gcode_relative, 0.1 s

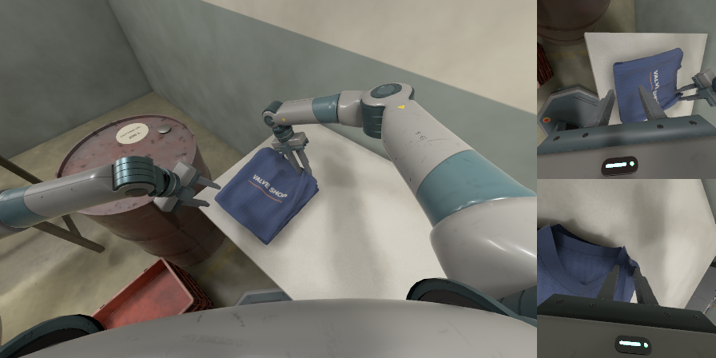R 607 -192 908, -33 -44 -83, -46 -70 55, 34. L 475 153 990, 31 -37 -88, 64 -60 48, 56. Base. Head -5 55. Camera 128 -5 1559, 57 -5 -82, -9 -100 0

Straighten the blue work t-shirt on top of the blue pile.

T1 G91 G1 X0.2 Y-0.2 Z0.3 A0.0 B0.0 C0.0 S23.3
